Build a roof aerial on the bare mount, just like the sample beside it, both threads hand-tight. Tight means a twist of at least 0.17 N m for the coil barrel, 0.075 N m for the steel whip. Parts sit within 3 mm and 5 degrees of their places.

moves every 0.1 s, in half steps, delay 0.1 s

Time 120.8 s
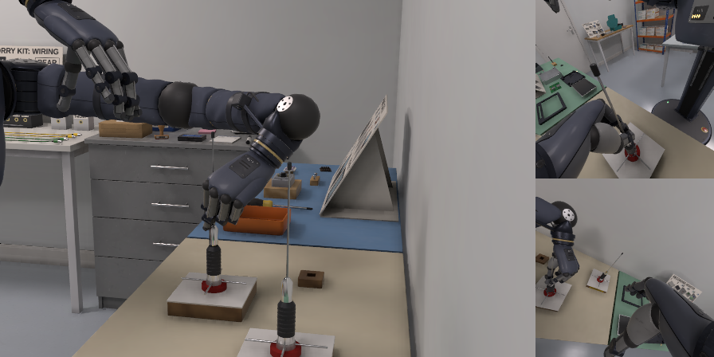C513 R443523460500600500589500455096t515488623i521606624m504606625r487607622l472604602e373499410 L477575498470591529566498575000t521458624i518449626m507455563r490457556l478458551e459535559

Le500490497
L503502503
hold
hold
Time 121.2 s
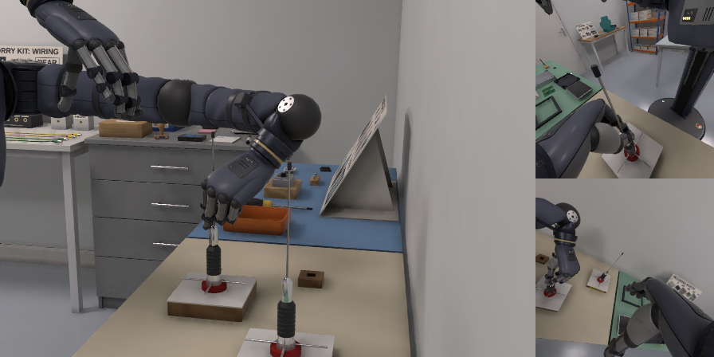C513 R443523460500600500589500455096t515488623i521606624m504606625r487607622l472604602e373499410 L477575498470590531568497573000t520457624i517449626m507455563r490457556l478458551e459533557

L504502502500494500500
L504502502500486500500
L504502502502478499500
L504502502502470499500
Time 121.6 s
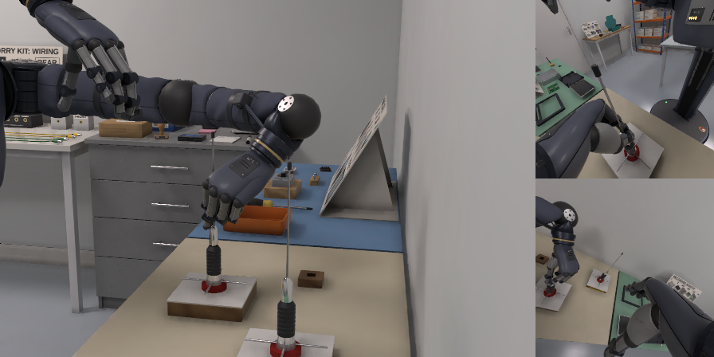C513 R443523460500600500589500455096t515488623i521606624m504606625r487607622l472604602e373499410 L477575498468590529563497578000t520457624i517449626m507455563r490457556l478458551e459534559

L505502503500462500500
L505500503500456500500
L505500503499452498500t497485494i502517493
L505500503499450498500
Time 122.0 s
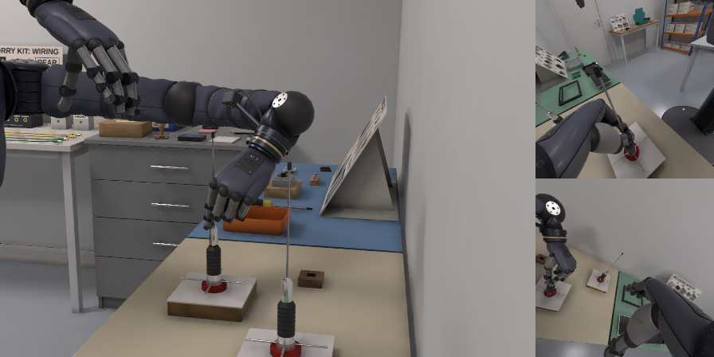C513 R443523460500600500589500455096t515488623i521606624m504606625r487607622l472604602e373499410 L477575498462590519538497592000t520457624i518449626m507455563r490457556l478458551e460535570

L505500503500450500500e495500569
L504500502500450500500i501518492
L504500502500450500500t498485494i502518492
L504500502500450500500i501517492
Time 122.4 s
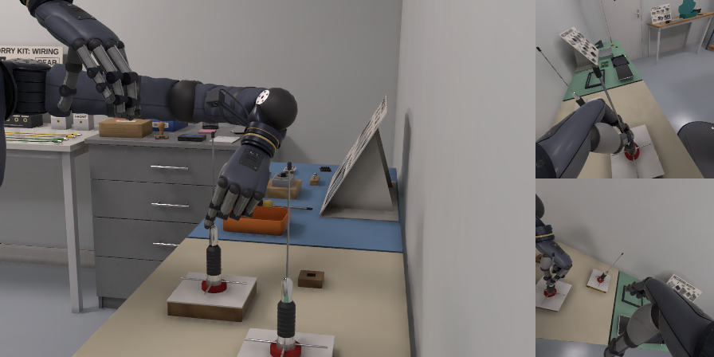C513 R443523460500600500589500455096t515488623i521606624m504606625r487607622l472604602e373499410 L478575498458591504503497600000t519456624i519451625m507455563r490457556l478458551e459536584

L505500503500452500500e486488558
L507500505500454500500
L505500503499460498500
L505500503499468498500
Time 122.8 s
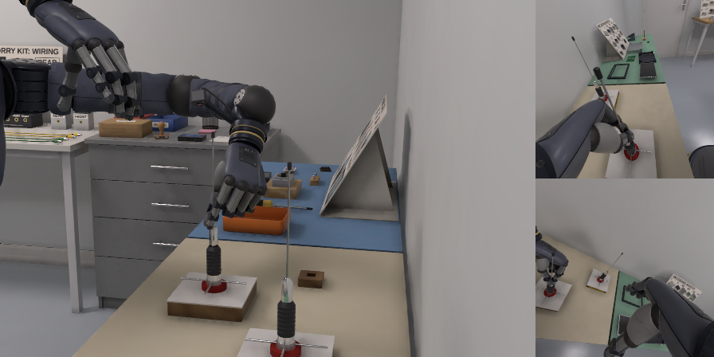C513 R443523460500600500589500455096t515488623i521606624m504606625r487607622l472604602e373499410 L478574498458590490470497595000t519456624i517450625m507455563r490457556l478458551e457534596

L504500505500476500500
L503500503500482500500
L504500502
hold
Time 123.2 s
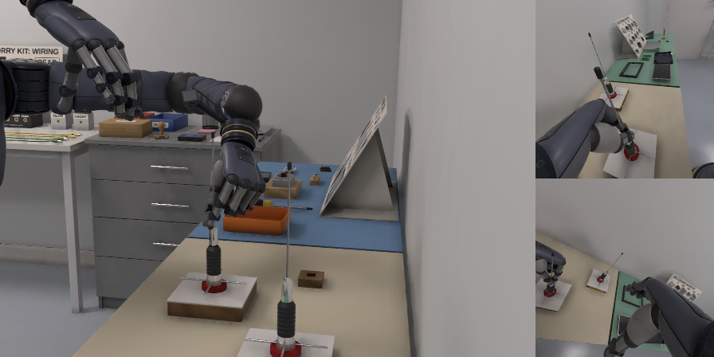C513 R443523460500600500589500455096t515488623i521606624m504606625r487607622l472604602e373499410 L478574498461590483455498589000t521456624i517450625m507455563r490457556l478458551e455533601

hold
Lt496484493
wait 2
L504504502508500501500
L507506502514500504500
L508508504
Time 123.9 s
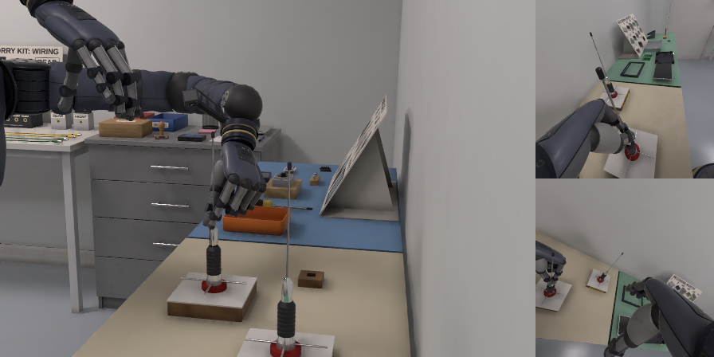C513 R444523460500600500589500455096t515488623i521606624m504606625r487607622l472604602e373499410 L478574498461591484455496589000t521457624i517449625m507455563r490457556l478458551e456532600

L507510505
L507512505503498500500
L507514505
hold
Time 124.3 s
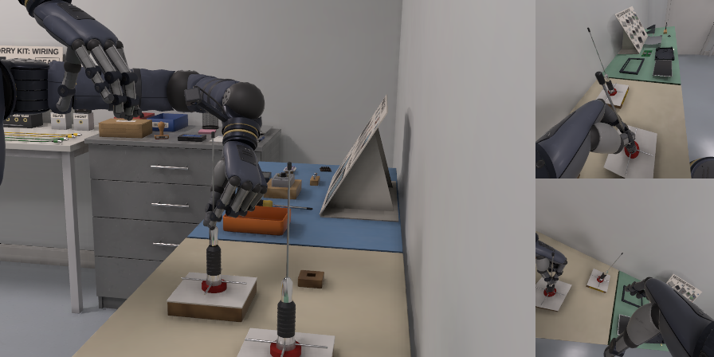C513 R443523460500600500589500455096t515488623i521606624m504606625r487607622l472604602e373499410 L478574497459590487455492589000t521458624i517449625m507455563r490457556l478458551e456532599

L507514505503502500500
L507514505503516500500
L505514503503532500500
L506514501503554500500e515510446
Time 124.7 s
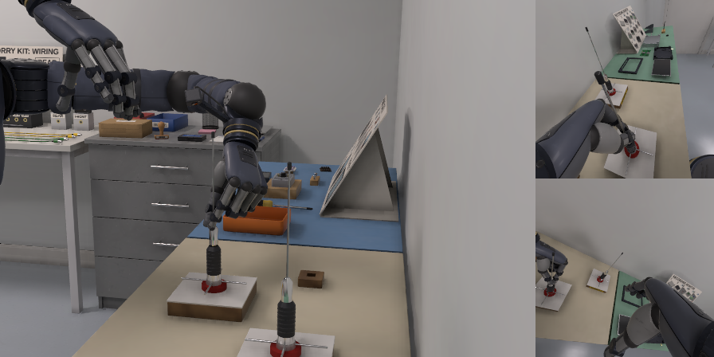C513 R443523460500600500589500455096t515488623i521606624m504606625r487607622l472604602e373499410 L478575497459590490459492591000t521458624i517449625m507455563r490457556l478458551e457532597

L504514499503572500500e517508423
L504514499503580500500e516508406
L503514497503582500500e511504395
L502514499503584500500e503502388
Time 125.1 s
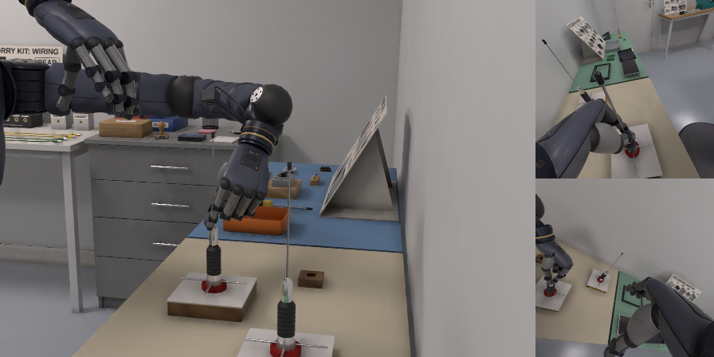C513 R443523460500600500589500455096t515488623i521606624m504606625r487607622l472604602e373499410 L478575497459591510505491599000t521458624i517449625m507455563r490457556l478458551e460534582

L502514499503580500500e496496389
L502512499503568500500e490492404
L503512500502552499500
L503508500502528499500
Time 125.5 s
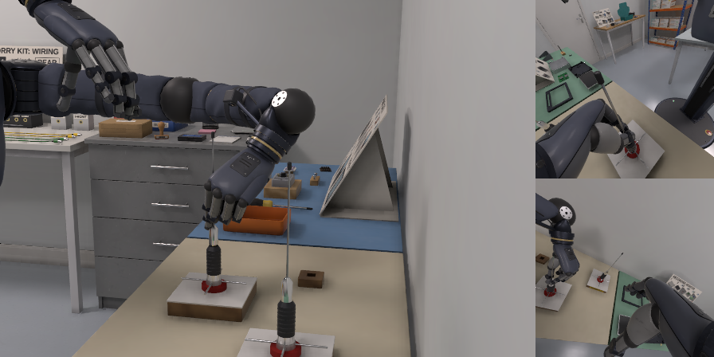C513 R443523460500600500589500455096t515488623i521606624m504606625r487607622l472604602e373499410 L478575497470591531558492581000t521458624i517449625m507455563r490457556l478458551e459533560

L504504502
L506504501503502500500
hold
hold
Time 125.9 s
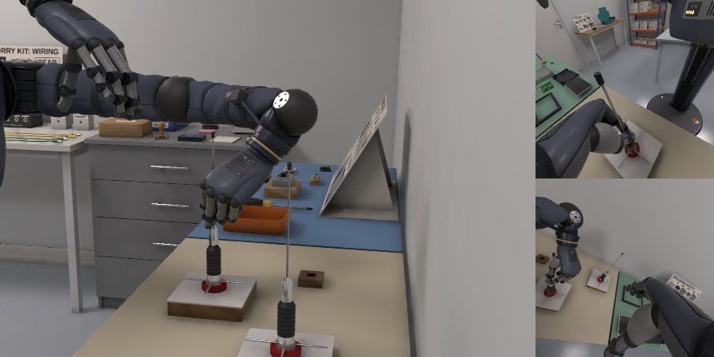C513 R443523460500600500589500455096t515488623i521606624m504606625r487607622l472604602e373499410 L478575498474590534568492573000t521458624i517449626m507455563r490457556l478458551e458532555

hold
hold
L506504501502494499500
L506504501502486499500
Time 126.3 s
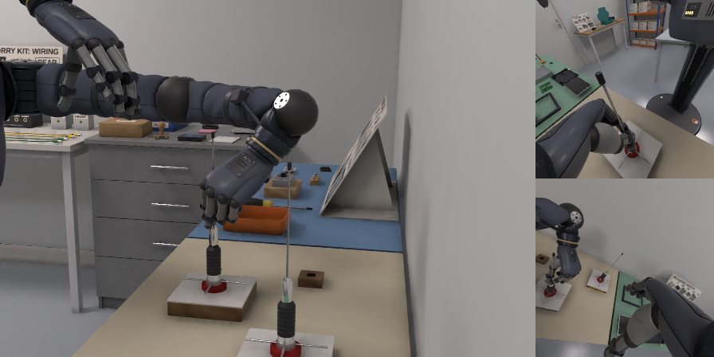C513 R443523460500600500589500455096t515488623i521606624m504606625r487607622l472604602e373499410 L478574498474590534568491573000t521458624i517449626m507455563r490457556l478458551e458532555

L506504501502476499500
L507504502500470500500
L507502502500462500500
L507502502502456499500
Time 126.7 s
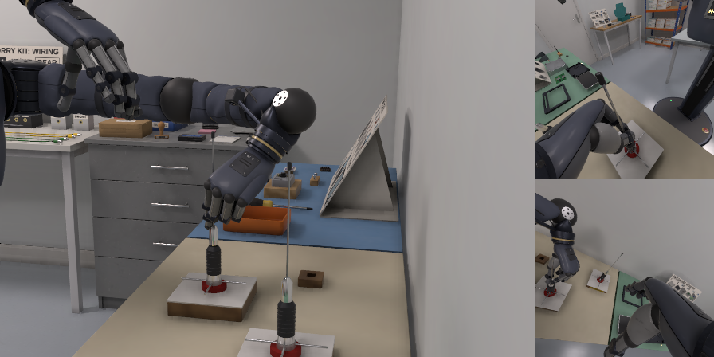C513 R443523460500600500589500455096t515488623i521606624m504606625r487607622l472604602e373499410 L478574498468590529553491584000t521458624i517449626m507455563r490457556l478458551e459533561

L508502504500452497500e502500571
L508502504499450498500e502496568
L507502505500450500500
L507500505500450500500
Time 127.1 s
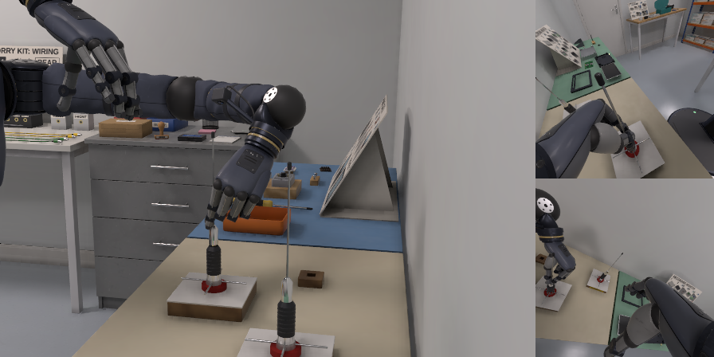C513 R443523460500600500589500455096t515488623i521606624m504606625r487607622l472604602e373499410 L478574498461590517521491597000t521457624i517449626m507455563r490457556l478458551e460533575

L508500506500450500500
L508500506500450497500
L507500505500452497500
L507500505500454500500
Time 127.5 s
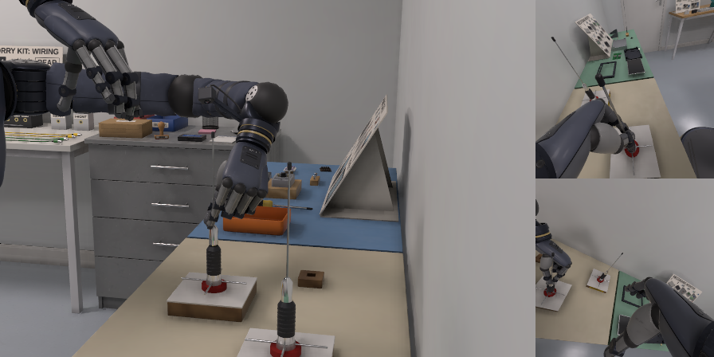C513 R443523460500600500589500455096t515488623i521606624m504606625r487607622l472604602e373499410 L478574498458591502486491599000t521457624i517449626m507455563r490457556l478458551e459533588

L507502505500460500500
L505500506500466500500e491484533
L504500505500476500500
L505500503502484499500
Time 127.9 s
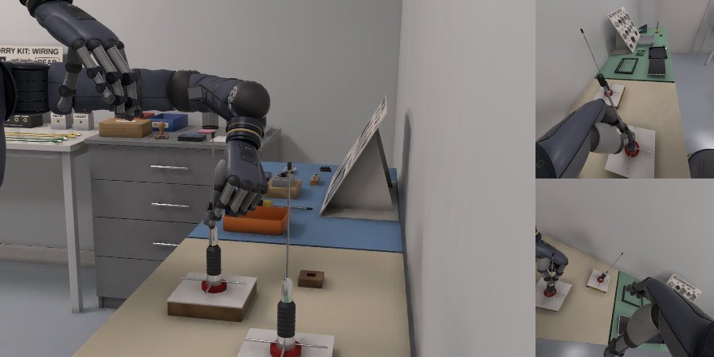C513 R443523460500600500589500455096t515488623i521606624m504606625r487607622l472604602e373499410 L478574498458590491460491591000t521457624i517449626m507455563r490457556l478458551e457532597

L505500503502490499500
hold
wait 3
L507500502
L508498501
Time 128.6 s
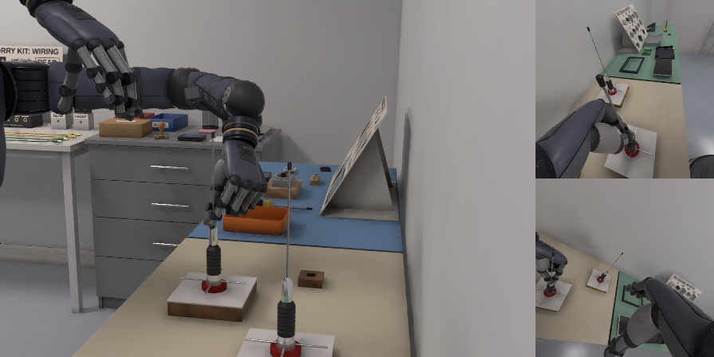C513 R443523460500600500589500455096t515488623i521606624m504606625r487607622l472604602e373499410 L478574498459591489455491589000t521458624i517449625m507455563r490457556l478458551e456530598

L510500502
L508502504
L507504502
L507506502
hold
L508506504500502500500
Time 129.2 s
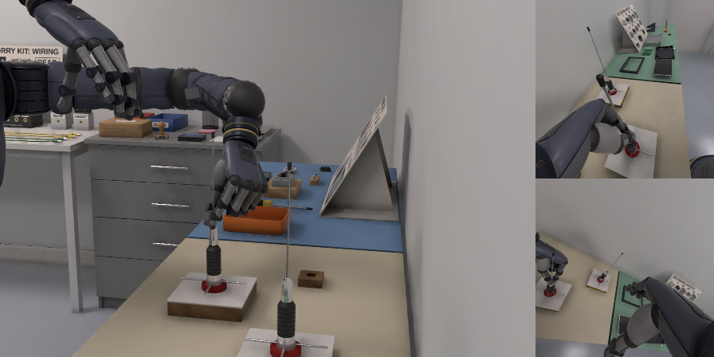C513 R443523460500600500589500455096t515488623i521606624m504606625r487607622l472604602e373499410 L478574498459591489455491589000t521458624i517449625m507455563r490457556l478458551e456531598

L507506502500514500500
L507506499502532499500
L506508498503554500500
L506508498503572500500
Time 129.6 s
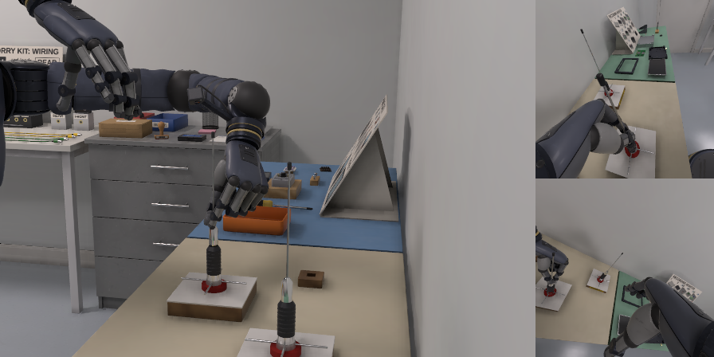C513 R443523460500600500589500455096t515488623i521606624m504606625r487607622l472604602e373499410 L478574497458591493466491593000t521458624i517450625m507455563r490457556l478458551e457532595

L505506496502580499500
L502508496502582499500e511500397
L502508496503582500500e505490387
L500506497503580500500e498486388
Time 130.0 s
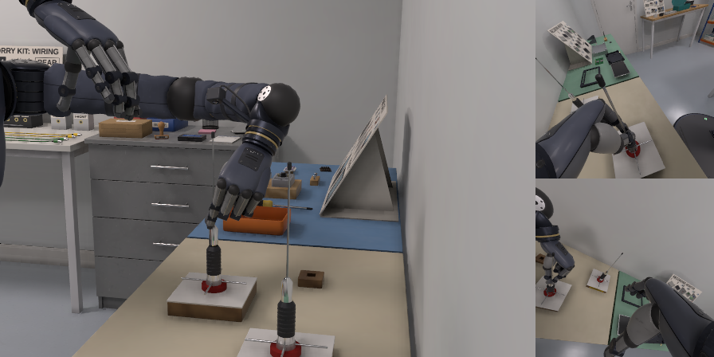C513 R443523460500600500589500455096t515488623i521606624m504606625r487607622l472604602e373499410 L478574497462591517521491597000t522458624i517449625m507455563r490457556l478458551e460534577

L502506499503568500500
L502506499503552500500
L501502502502528499500
L504498502502510499500
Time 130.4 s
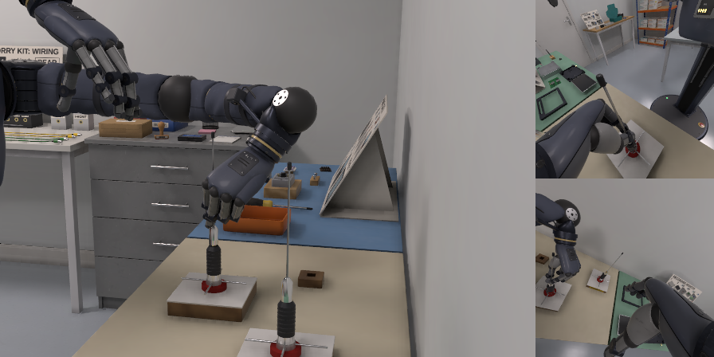C513 R443523460500600500589500455096t515488623i521606624m504606625r487607622l472604602e373499410 L478574497474591533564491576000t522458624i517449625m507455563r490457556l478458551e459532557

L504498502
hold
hold
L502500499500500500500
hold
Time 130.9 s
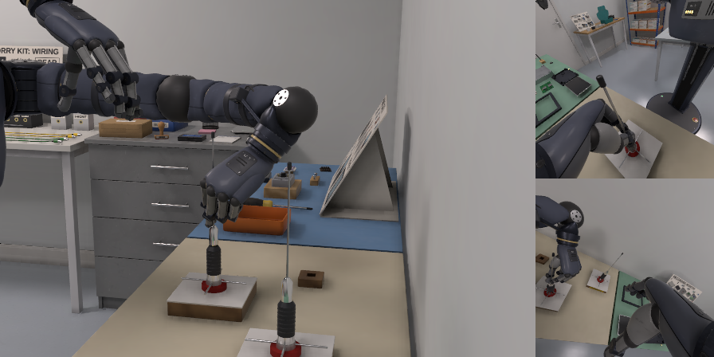C513 R443523460500600500589500455096t515488623i521606624m504606625r487607622l472604602e373499410 L478574498475591534568491573000t521457624i517449626m507455563r490457556l478458551e459531556

hold
hold
L503500500502490499500t497490496i501512495
L506500501502478499500t499498499i500502499
L507502502500456500500t500501500i500499500
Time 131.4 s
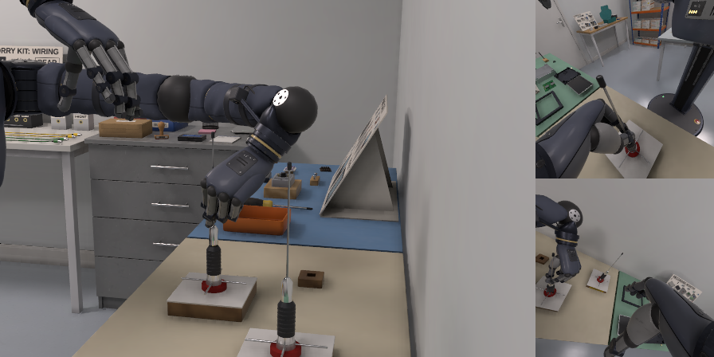C513 R443523460500600500589500455096t515488623i521606624m504606625r487607622l472604602e373499410 L478574498474591533564491576000t521458624i517449626m507455563r490457556l478458551e459531557

L508504504498434501500t498506500i500494500m500501503r500501502l500501501
L509506508498412501500t495513500i498484500m500501506r500500504l501502505e501508627
L509506511497396500500t494512500i498485499m500501506r500501504l500501503
L503504513496392501500m500500503l501502504
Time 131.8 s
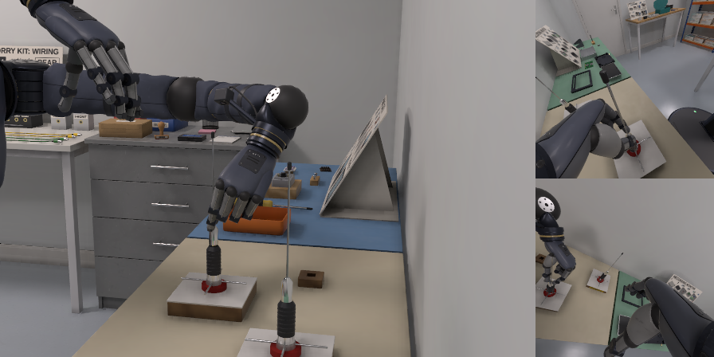C513 R444524459500600500589500455096t515488623i521606624m504606625r487607622l472604602e373499410 L479575498460591515517491598004t519466624i516438626m507456567r490458559l478459554e460533574

L499502511494396499500i500498500m500500502r500503504l501502503e473490624
L496504508494408499500i500502500m500500502r500502504l501501504e472470598
L494502505494422499500t499500500r500501505
L495504504497428500500i500502500m499500502r500500502
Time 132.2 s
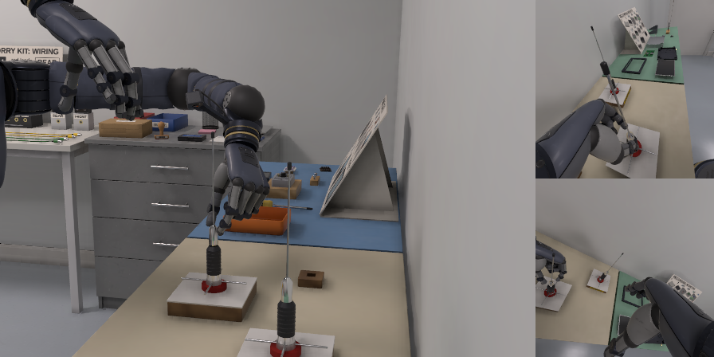C513 R444523460500600500589500455096t515488623i521606624m504606625r487607622l472604602e373499410 L479576499462591482447494585012t516472624i515433625m507457570r490460564l479461558e456531600

L495502504499432498500m499500502r500500502l500500501
L495502504497434497500m500500502e493476514
L495502504496436498500m500500502
L495502504497432500500m500500502
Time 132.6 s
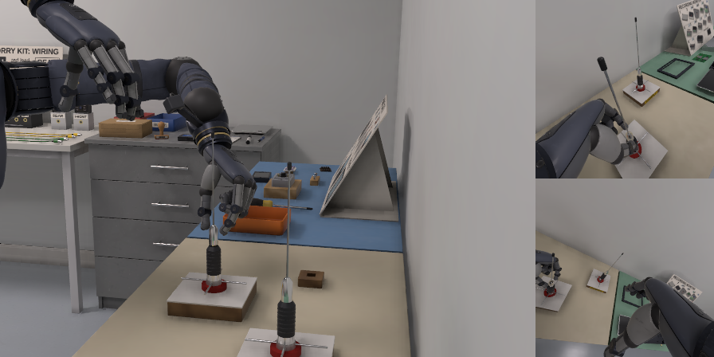C513 R444523460500600500589500455096t515488623i521606624m504606625r487607622l472604602e373499410 L479576499477591465413497549011t515472624i515434625m506457572r490460566l479461559e453525607

L494504502499422498500
L494504499499414496500e524500438
L495504497499404496500
L495502497500398497500
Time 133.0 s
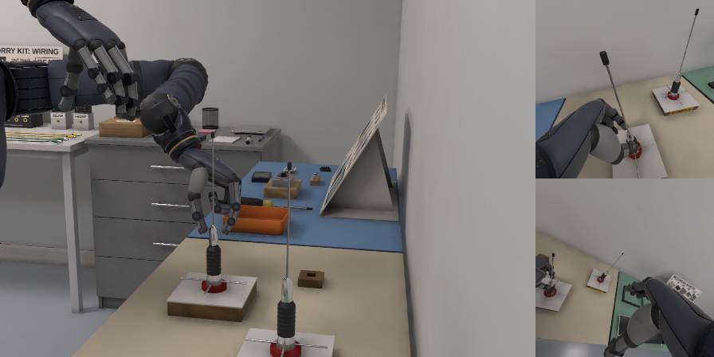C513 R444523460500600500589500455096t515488623i521606624m504606625r487607622l472604602e373499410 L479577499502590457400498492011t515472624i515435625m506457574r490460566l478461560e455526601

L492504496500410497500e524506384
L495504497503430497500
L497502500503460497500
L497502500503484500500
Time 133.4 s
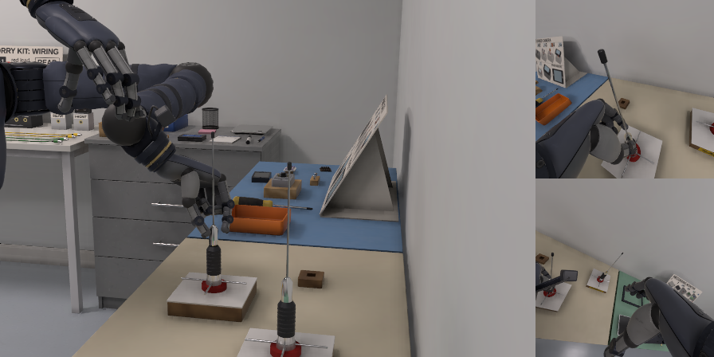C513 R444523459500600500589500455096t515488623i521606624m504606625r487607622l472604602e373499410 L478577499528590465421500438011t515472624i515435625m506457574r490460566l478461560e460527579

L498502501501496502500
hold
L500500500t500497500i500503500
Lt500495500i500504500
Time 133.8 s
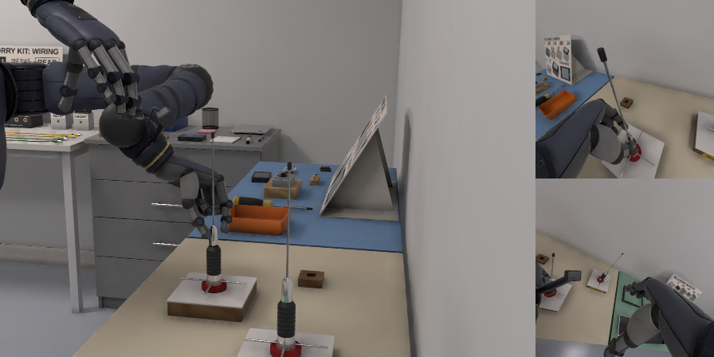C513 R444523460500600500589500455096t515488623i521606624m504606625r487607622l472604602e373499410 L478578499529590467424501435011t515471624i515435625m506457574r490460566l478461560e460527576

Li500504500
Lt500501500i500505500
Li501505500
Li501505500
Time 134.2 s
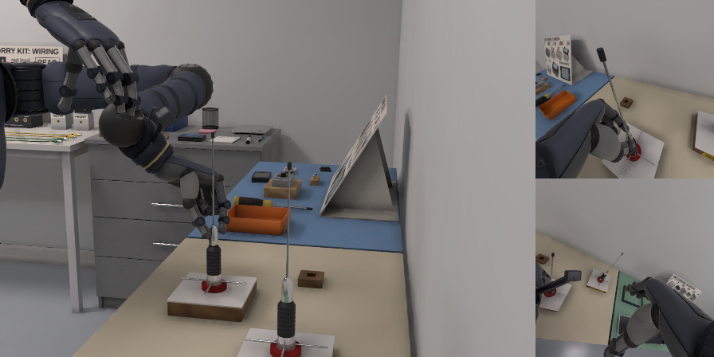C513 R444523460500600500589500455096t515488623i521606624m504606625r487607622l472604602e373499410 L478578499529590467424501436007t515470625i516440625m506457574r490460566l478461560e460527576

Li501505500
Li500505500
L500500500500502500500t500496499i500502499
L500500500500520500500t501489498i501508497m500500499r500499498l500500499
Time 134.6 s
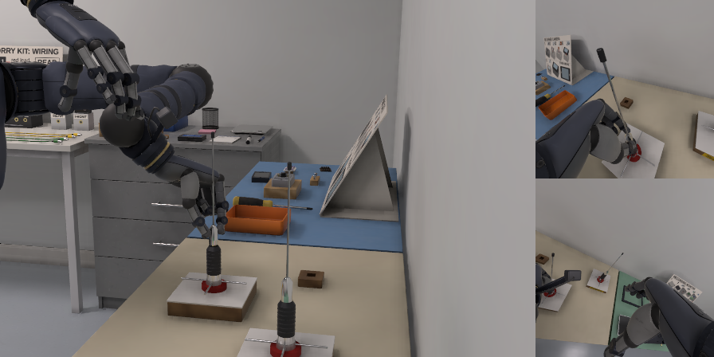C513 R444523460500600500589500455096t515488623i521606624m504606625r487607622l472604602e373499410 L478578499529590467424501436006t515471625i516444626m506457574r490460566l478461560e460527576

L501500502500544500500t501483495i502514494m500500497r500500497l501500497
L505500503500572500500t501483495i503517493e486490592
L508500504500594500500t501483495i503518493m500500497r500500497l501499497
L507500502498602501500m500500497r500500497l501499497e466494616
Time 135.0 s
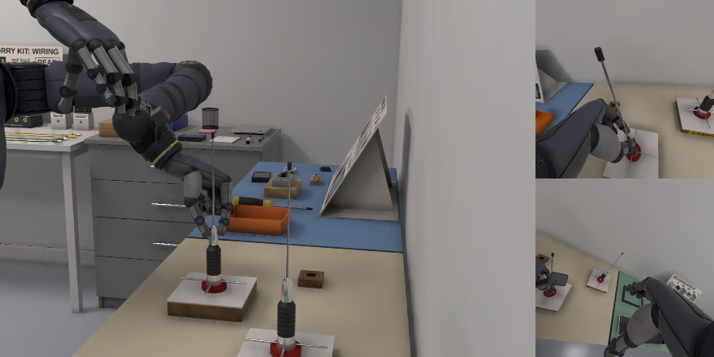C513 R444523459500600500589500455096t515488623i521606624m504606625r487607622l472604602e373499410 L479578499513590459404501471003t515468624i516444625m506457571r490460563l479461557e459526587

L506502501500602503500m500500497e465486596
L506500501500588500500m500500497r500500497l500500498e475482560
L503500500499570498500
L503502500498560501500m500500497r500499497l500500498
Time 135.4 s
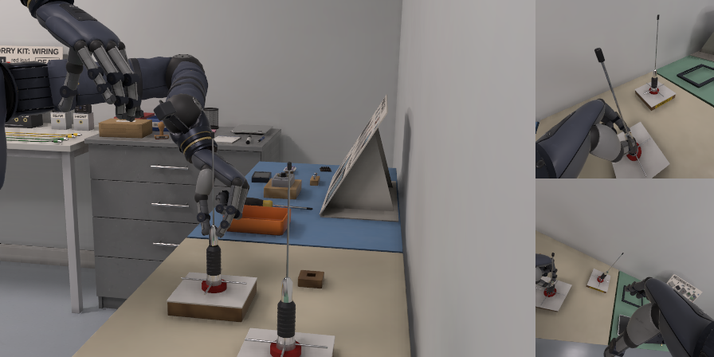C513 R444523460500600500589500455096t515488623i521606624m504606625r487607622l472604602e373499410 L479578498484590460408500538003t516468624i516444626m506456568r490460560l479460554e453524606

L503500500498558501500
L503500500500556500500
L504500499500556500500m500500497r500499498l500499499
Re499500498 L503500497500556500500e512548477
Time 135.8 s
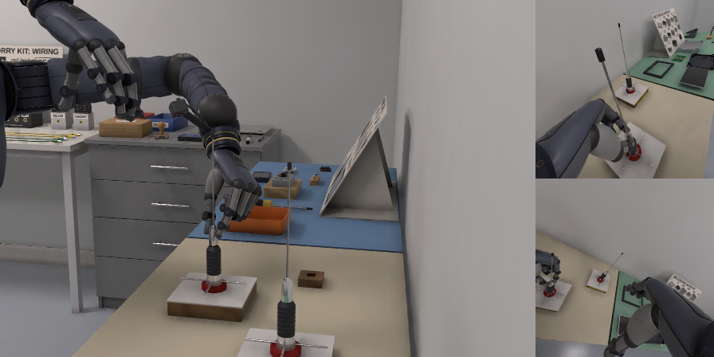C513 R444523459500600500589500455096t515488623i521606624m504606625r487607622l472604602e373499410 L479578498469590470432500573003t516467624i516443626m506456565r490459558l479460552e453523607

L503500497501564502500e515568462
L503502497500578503500m500499499r499499499l500499499
L502502496500592503500
L499500493501602502500
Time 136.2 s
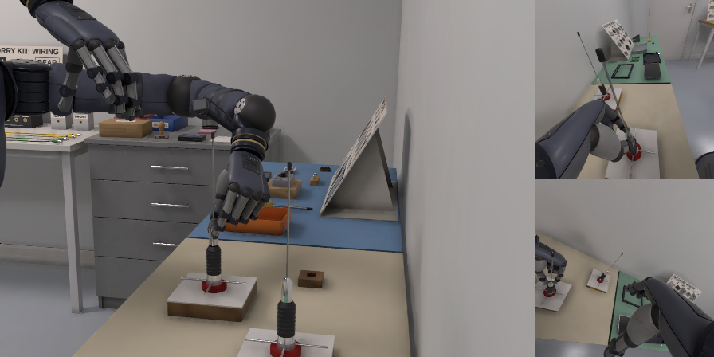C513 R444523460500600500589500455096t515488623i521606624m504606625r487607622l472604602e373499410 L479578498458590490477500597003t516467624i516443626m506456563r490458556l478459551e456534598

L498500494501602502500
L496500495500586503500
L497500497501564502500
L498500501500534500500
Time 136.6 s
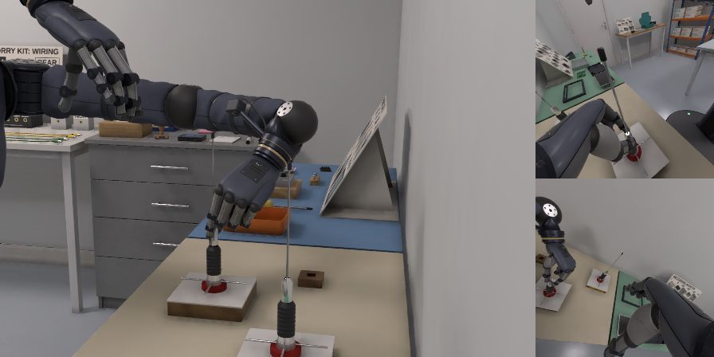C513 R444523459500600500589500455096t515488623i521606624m504606625r487607622l472604602e373499410 L479578497460590518543501590003t516467624i516443626m506455563r490458556l478458551e460537571

L500500503500512500500
L500500503t500485495r500499500
hold
L501500502502496499500t500490497i502514495
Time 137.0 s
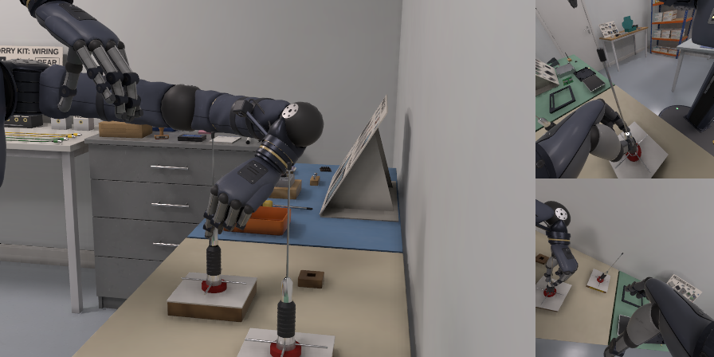C513 R444523460500600500589500455096t515488623i521606624m504606625r487607622l472604602e373499410 L478578497462590522552501585003t515467624i516443626m506455563r490457556l478458551e459537563

L501500502502488499500t500497499i501504499r500501500
L501500504500474500500t500501500i500499500
L504502507500450500500t501502500i500498500e501504585
L504502507500426500500t501503500i500497500e495502619
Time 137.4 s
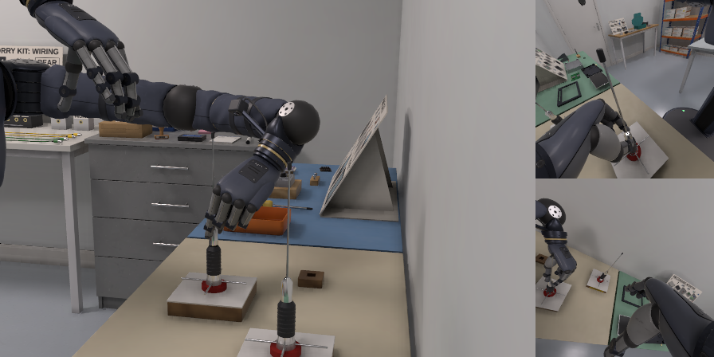C513 R444523459500600500589500455096t515488623i521606624m504606625r487607622l472604602e373499410 L479578497460590517540500592005t514468624i516441626m506455563r490458556l478458551e460537567

L502500509500406500500t500505500i499496499m500500501e484498638
L499498511500396500500t500503500i499493499m500500502r500502503l500501501e473490639
L496496508497406500500t500501500i499495499m500501507r500501506l501502505e473472611
L495496504497422500500t500499500i500498500m500501504r500501505l500502504
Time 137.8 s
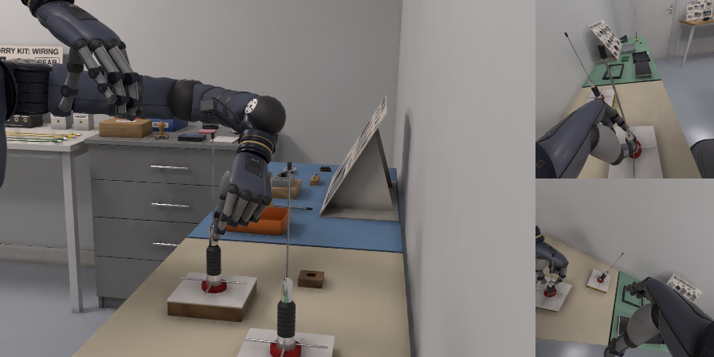C513 R444523460500600500589500455096t515488623i521606624m504606625r487607622l472604602e373499410 L479578499458590490473499596012t515472624i515435625m507455564r490459557l478459551e457536594

L494498502498430501500m500501507l501501506
L494500502498434501500m500500505r500500502
L495500504499438498500m500500505r500500502l501500504e489470525
L495498504500440500500r500500502l500500502
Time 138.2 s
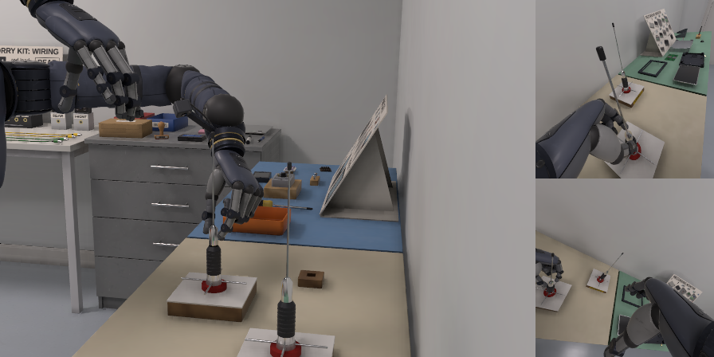C513 R444523460500600500589500455096t515488623i521606624m504606625r487607622l472604602e373499410 L479578499469590470429499571011t515471624i515435626m507457572r490460562l479461558e453529607

L494498502500440500500r500500502
L494502502500434500500r500500502e505498491
L494500499500424500500r500500502
L494498499499416498500
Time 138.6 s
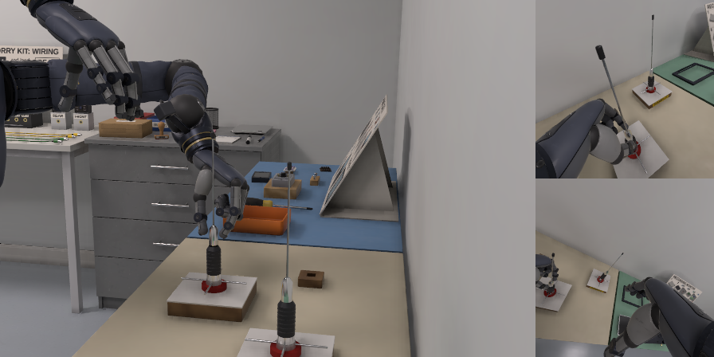C513 R444523460500600500589500455096t515488623i521606624m504606625r487607622l472604602e373499410 L478578499486590459405500530011t515471624i515435626m507457574r490460565l478461559e453527608

L493498498500404500500e532504414
L493500498500392500500
L493500495502402499500e528506378
L493502495502422499500e516506394
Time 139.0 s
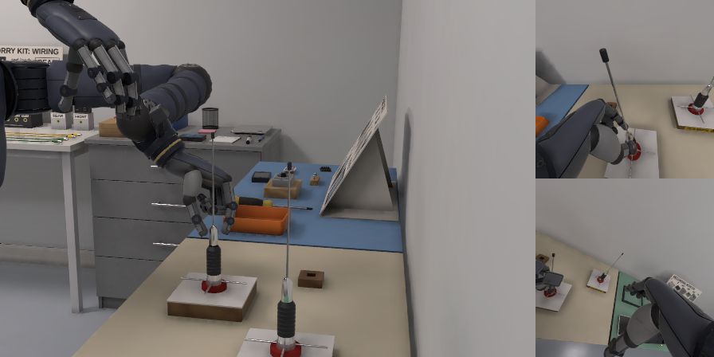C513 R444523460500600500589500455096t515488623i521606624m504606625r487607622l472604602e373499410 L478578499518589459408500460011t515471624i515435626m507457574r490460566l478461559e458528591

L496500498503454500500
L497500503501482502500
L498500504501496502500
hold
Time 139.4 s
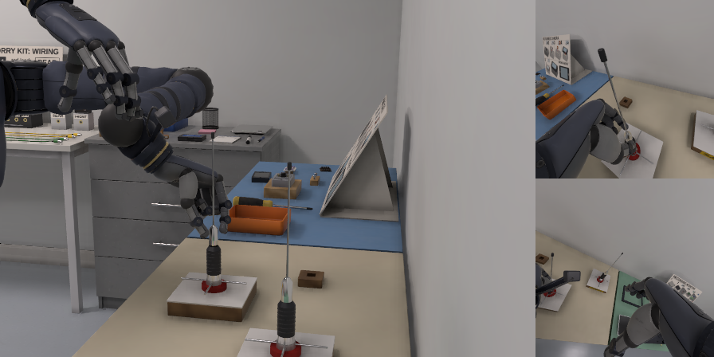C513 R444523460500600500589500455096t515488623i521606624m504606625r487607622l472604602e373499410 L478578499529590466423500436011t515471624i515435626m507457574r490460566l478461559e460529576

Lt500498500i500503500
L500500497t500495500i500505500
Li500506500
Lt500496500i500506500
